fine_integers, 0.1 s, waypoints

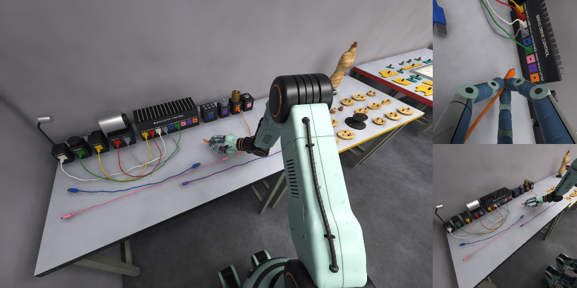R 579 -6 59, 69 61 -39, 72 -51 48, 3, tips 0 -10 148, 7 4 147, -9 6 148. Base. Camera 47 181 681, 62 -24 -75, -36 -93 0
57925,-593,5897,-20466,-15079,-16762,292,0,-974,14759,707,417,14681,-874,570,14760,0,0,0

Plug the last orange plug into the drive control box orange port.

59547,-1038,5900,-22354,-13764,-17310,0,0,-804,14688,670,356,14697,-667,442,14663,-58,-1,0
